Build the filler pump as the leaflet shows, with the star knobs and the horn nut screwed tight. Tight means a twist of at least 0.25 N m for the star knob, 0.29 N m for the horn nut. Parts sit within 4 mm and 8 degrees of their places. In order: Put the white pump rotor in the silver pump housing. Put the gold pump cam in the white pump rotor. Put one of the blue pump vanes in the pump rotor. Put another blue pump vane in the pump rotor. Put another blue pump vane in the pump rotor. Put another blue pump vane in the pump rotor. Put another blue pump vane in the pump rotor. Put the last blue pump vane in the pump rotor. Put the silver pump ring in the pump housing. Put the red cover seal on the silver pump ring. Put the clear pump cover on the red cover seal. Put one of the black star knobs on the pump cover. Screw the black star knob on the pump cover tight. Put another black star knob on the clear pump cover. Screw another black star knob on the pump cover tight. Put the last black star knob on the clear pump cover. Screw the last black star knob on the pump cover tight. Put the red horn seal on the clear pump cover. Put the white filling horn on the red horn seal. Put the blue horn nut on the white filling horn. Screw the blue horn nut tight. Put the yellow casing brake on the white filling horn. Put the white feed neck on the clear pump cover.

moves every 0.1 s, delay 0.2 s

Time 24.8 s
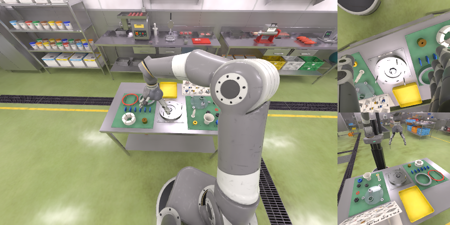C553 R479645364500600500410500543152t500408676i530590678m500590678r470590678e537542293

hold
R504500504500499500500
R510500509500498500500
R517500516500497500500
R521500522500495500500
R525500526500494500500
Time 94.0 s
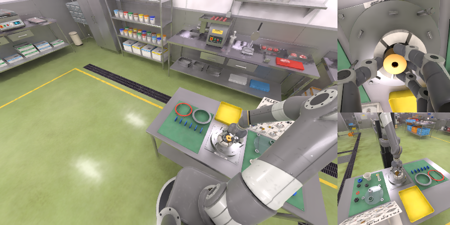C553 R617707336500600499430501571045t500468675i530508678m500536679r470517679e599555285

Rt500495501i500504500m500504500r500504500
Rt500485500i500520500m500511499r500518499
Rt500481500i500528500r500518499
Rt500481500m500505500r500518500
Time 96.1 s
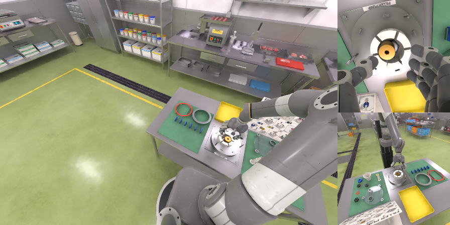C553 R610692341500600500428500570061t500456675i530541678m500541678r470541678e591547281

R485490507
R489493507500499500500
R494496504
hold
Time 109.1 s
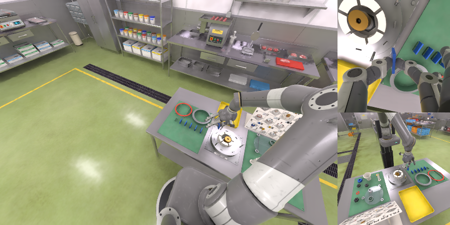C553 R603690356492600500401492508001t500487676i530598676m500511678r470597676e600554283

R527515488500496500500
R517519492500497500500
R508521497
R503519499e509512505
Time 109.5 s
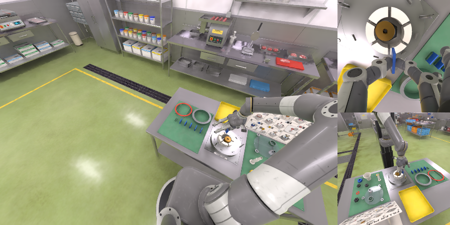C553 R615697350491600500400491502001t500487676i530598676m500511678r470597676e608559280

R500511500
hold
hold
R499501499500500499500
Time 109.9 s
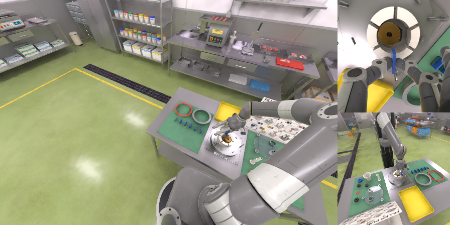C553 R616702350491600500400491502001t500487676i530598676m500511678r470597676e610563282

R498503498
hold
hold
hold
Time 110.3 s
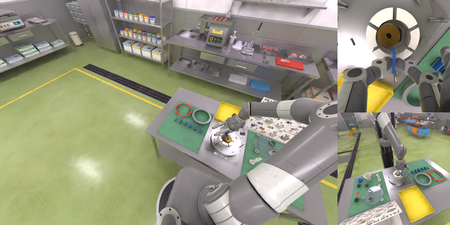C553 R615703349492600500400492502001t500487676i530598676m500511678r470597676e610562282

R499500501
R498500501
hold
hold
hold
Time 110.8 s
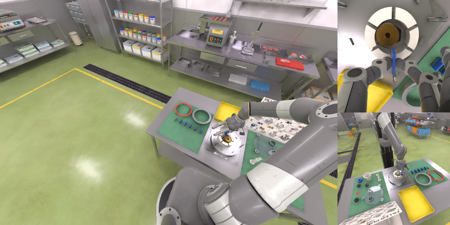C553 R615703350492600500400492502001t500487676i530598676m500511678r470597676e609562282

hold
hold
R500501500
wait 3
R501499500
hold
hold
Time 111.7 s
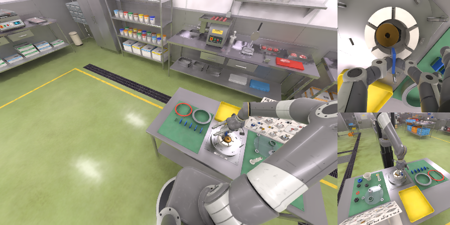C553 R615703350492600500400492502001t500487676i530598676m500511678r470597676e610563282

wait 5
R500500499
hold
hold
R501500500
hold
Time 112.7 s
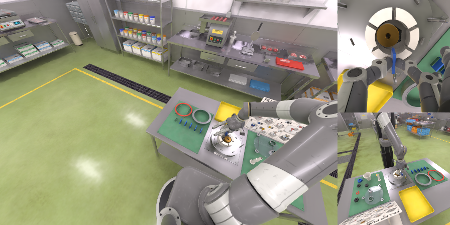C553 R615703350492600500400492502001t500487676i530598676m500511678r470597676e610563282

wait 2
R500501500
hold
R500502500
R499502500
hold
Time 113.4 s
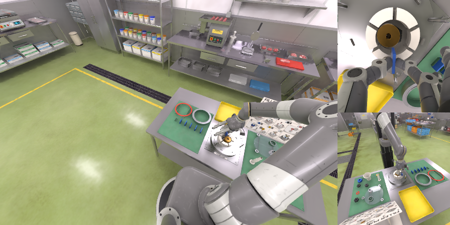C553 R615703350492600500400492502001t500487676i530598676m500511678r470597676e610563282

R500501499
hold
hold
hold
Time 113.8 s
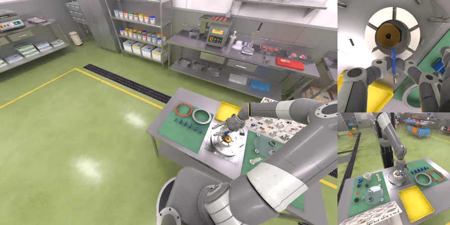C553 R615704349492600500400492502001t500487676i530598676m500511678r470597676e610563282

R500501500
R500503500
R500504500
R500504500
R500503500
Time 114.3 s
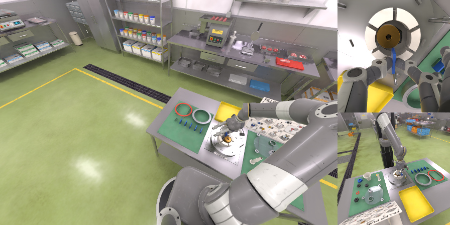C553 R615705349492600500400492502001t500487676i530598676m500511678r470597676e610564283

R500502499
R500501498
R500501498
hold
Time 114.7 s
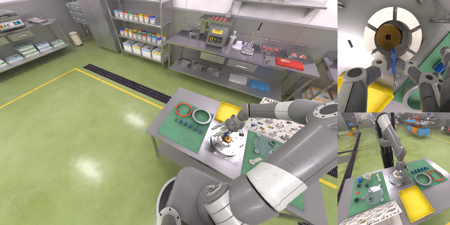C553 R615706349492600500400492502001t500487676i530598676m500511678r470597676e611564283

hold
hold
Rt500507497i500499500m500489495r500499500
Rt500502499m500496498
Rt500499500i500501500m500501500r500501500
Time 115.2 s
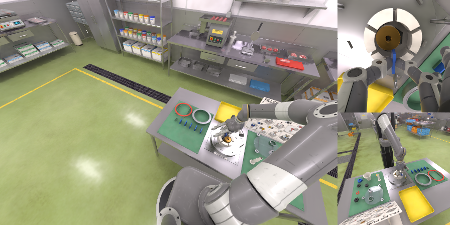C553 R615707349492600500400492502001t500487676i530597676m500511678r470597676e611564283

Rt500498500i500501500m500502500r500501500
Rt500497500m500503500
Rt500496500m500504500
Rt500491500i500513492m500509500r500513492
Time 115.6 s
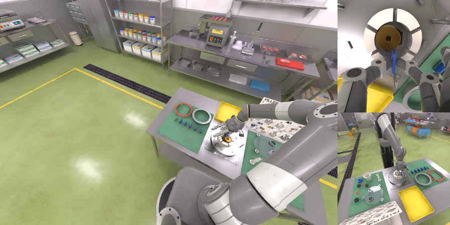C553 R615707349492600500400492502005t500485676i530598676m500513678r470597676e611564283

Ri500520487r500520487
Rt500493500i500520487r500520487
Rt500495500i500514489r500514490
Rt500496500i500508493r500509493
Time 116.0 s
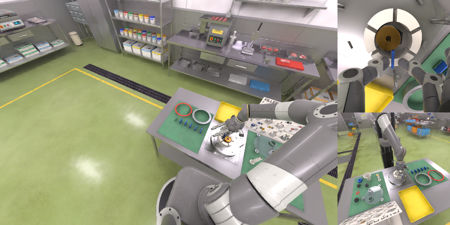C553 R615707349492600500400492502020t500478676i530612667m500521678r470612667e611564283

Ri500505496
Rr500503497
Ri500501499r500502498
Rt500499501
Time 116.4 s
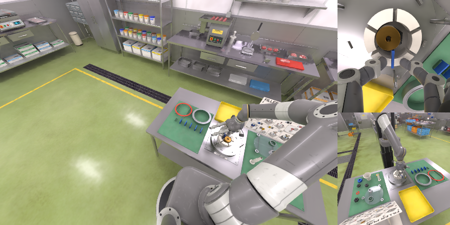C553 R615707349492600500400492502025t500474675i530624657m500522678r470623658e611564283

R500499500
R500492499i500501499
R499483499t500501500
R496477501501501500500t500502500
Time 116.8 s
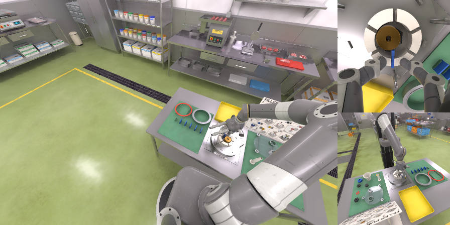C553 R615705349492600500400492502026t500473676i530624657m500522678r470624657e610563282

R492475504500502500500
R483479508499504500500
R474485513500505500500
R465491516500506500500
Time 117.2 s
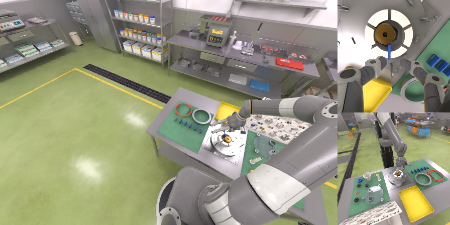C553 R612696350492600500400492504024t500475676i530624657m500522678r470624657e607558280

R461494516500507500500
R460495516500507500500
R459495516500507501500
R459496516500507501500
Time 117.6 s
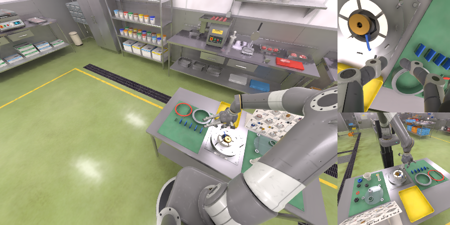C553 R595692357493600501401493515024t500475676i530624657m500522678r470624657e597554285

R460497517500507500500
R461497517500507500500
R461498516500506501500
R461499516501506501500
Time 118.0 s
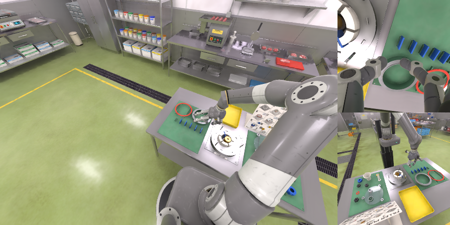C553 R579691364493600502403492525024t500475676i530624657m500522678r470624657e591553291

R460500517501507500500
R461503518500507500500
R462507519500506500500
R463511520500505500500
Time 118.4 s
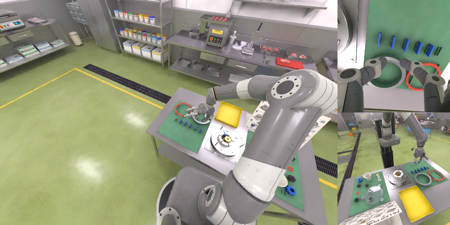C553 R562690372492600503407492535024t500475676i530624657m500522678r470624657e582554298

R463512521501505500500
R464513520501506500500
R465513519501506501500
R467515518501505501500
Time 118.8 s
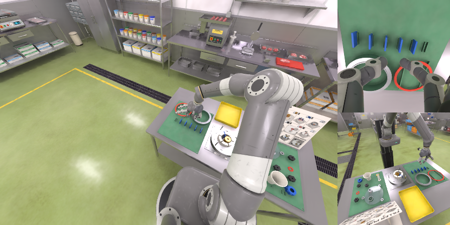C553 R543696382493600503411492544024t500475676i530624657m500522678r470624657e571561310

R471518516501504500500
R478522512500503500500
R487525507
R495524502
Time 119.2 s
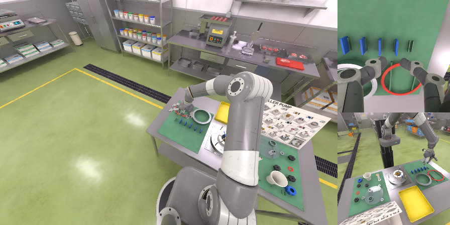C553 R531704389493600503414492550024t500475676i530624657m500522678r470624657e563569318

R499519500
R500510500
R500503500501500500500
hold
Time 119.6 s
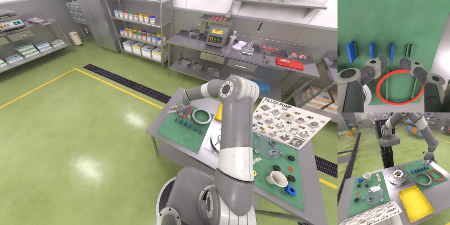C553 R529712389493600503414492550024t500475676i530624657m500522678r470624657e561575322

hold
hold
R501502500
R501504500
R501507500
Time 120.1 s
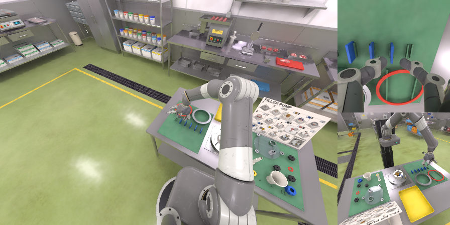C553 R529712389493600504414492550024t500475676i530624657m500522678r470624657e561574322

R500510500
R500511500
R500512500
R500511499
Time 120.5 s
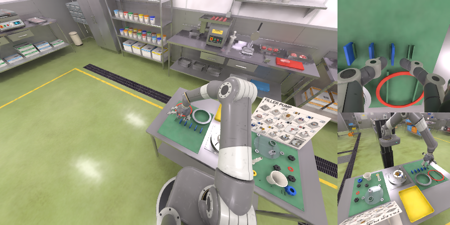C553 R529716389493600504414492551024t500475676i530624657m500522678r470624657e561577323

R500510499
R501507500
R501505500
hold
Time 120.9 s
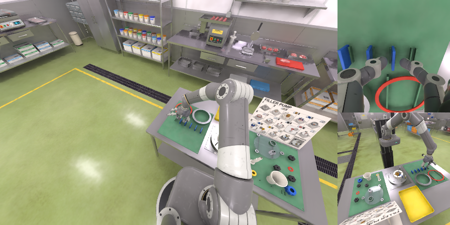C553 R529721389493600504414492550024t500475676i530624657m500522678r470624657e561580325

hold
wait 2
Rt500505500m500496500
Rt500506500m500495500
Rt500506500m500495500
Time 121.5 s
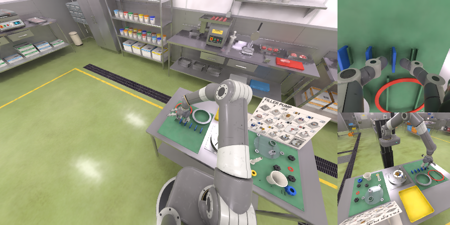C553 R529722389493600504414492550024t500475676i530624657m500522678r470624657e561580325

Rt500506500m500495500
Rt500506500m500495500
Rt500506500m500495500
Rt500506500m500495500
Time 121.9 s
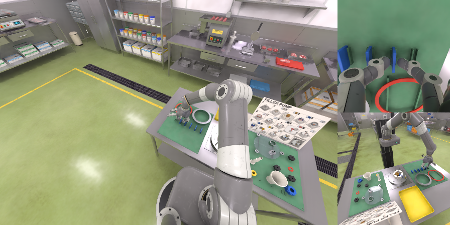C553 R529722389493600504414492550010t500482676i530624657m500516678r470624657e561580325

Rt500506500m500495500
Rt500502499m500496499
Rt500505497i500496504m500491495r500496504
Rt500508496i500493506m500485493r500493506
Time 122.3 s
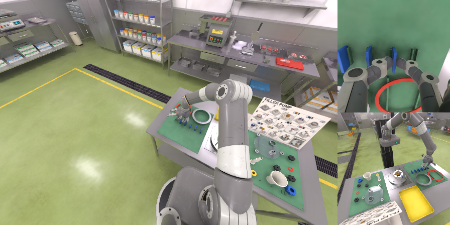C553 R529722389493600504414492550002t500487677i530624657m500513679r470624657e561580325

Rt500509495i500493506r500493506
Rt500510496i500492506m500485494r500492506
Ri500492506r500492506
Ri500492506r500492506
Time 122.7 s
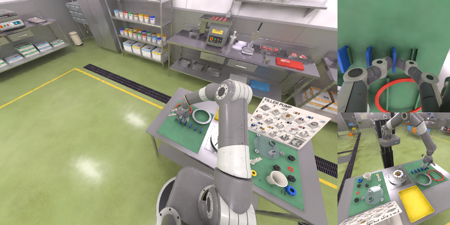C553 R529722389493600504414492550001t500488676i530618663m500512678r470618663e561580325

Ri500492505r500492505
Ri500492505r500492505
Ri500493504r500493504
R500497499i500493504r500493504
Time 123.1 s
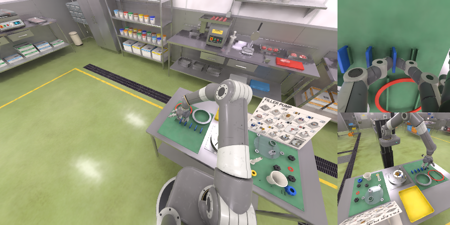C553 R529722389493600504414492550001t500488676i530608670m500511678r470608670e561580325

R500494499
R501492500i500495502r500496502
R501491500
R500489500i500497501r500497501
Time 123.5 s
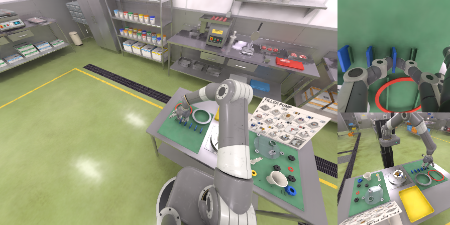C553 R530720389493600504414492550001t500488676i530600674m500511678r470600674e561579324

R499489500i500497501r500497501
R499491499
R500493499i500498501r500497501
hold
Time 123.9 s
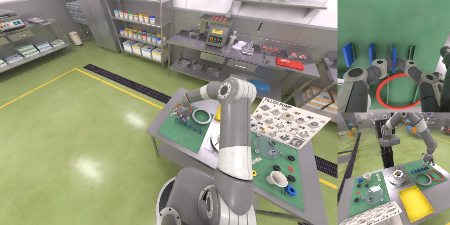C553 R530716389493600504414492550001t500488676i530596676m500511678r470597676e561576323

hold
hold
R500490500
R503480499500501500500
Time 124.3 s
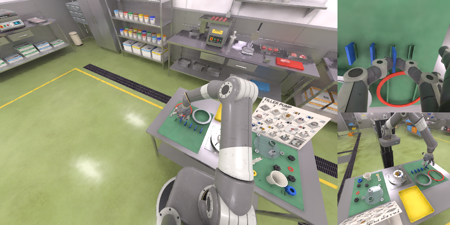C553 R530714389493600504414492550001t500488676i530595676m500511678r470594676e561575322

R513468495500503500500e512479484
R525463490500504500500
R535470486500505500500
R540482483499507501500
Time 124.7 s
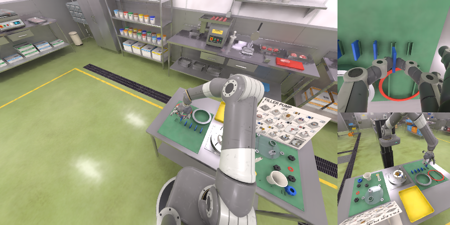C553 R534704388493600505416491553001t500488676i530595676m500511678r470594676e566566315

R540488483499507501500
R540489483500507500500
R540489482500507500500
R540489482499507500500
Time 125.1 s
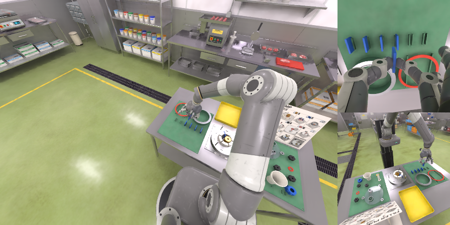C553 R550695380493600506421491561001t500488676i530595676m500511678r470594676e574558306

R539490484499507500500
R539491484500507500500
R540492483500507500500
R541493482499506500500
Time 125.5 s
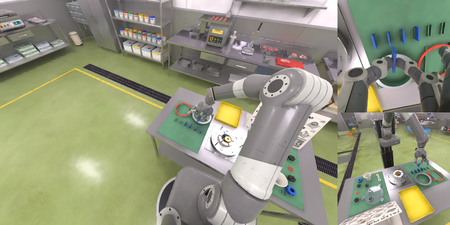C553 R568691372493600507428490569001t500488676i530595676m500512678r470594676e580552297

R541496482499506500500
R541499482500506500500
R542500482500506500500
R542501481500506500500
